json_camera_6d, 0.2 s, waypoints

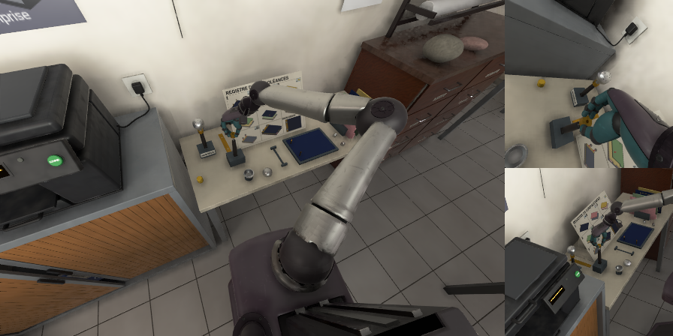R -84 -146 804, 0 57 82, -95 -26 18, 15, tips 15 31 125, 24 59 126, 6 63 125, -11 43 56, -22 42 51. Camera 776, 0 -57 -82
{"arm": {"position": [-0.084, -0.146, 0.804], "rotation": [-0.314, 0.783, -0.537, -0.949, -0.259, 0.177], "gripper": 0.015, "thumb": [0.015, 0.031, 0.125], "index": [0.024, 0.059, 0.126], "middle": [0.006, 0.063, 0.125], "ring": [-0.011, 0.043, 0.056], "little": [-0.022, 0.042, 0.051]}}

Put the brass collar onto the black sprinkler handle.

{"arm": {"position": [-0.084, -0.144, 0.808], "rotation": [-0.315, 0.783, -0.537, -0.949, -0.260, 0.177], "gripper": 0.000, "thumb": [0.017, 0.046, 0.120], "index": [0.023, 0.052, 0.124], "middle": [0.006, 0.057, 0.123], "ring": [-0.011, 0.043, 0.055], "little": [-0.022, 0.042, 0.050]}}
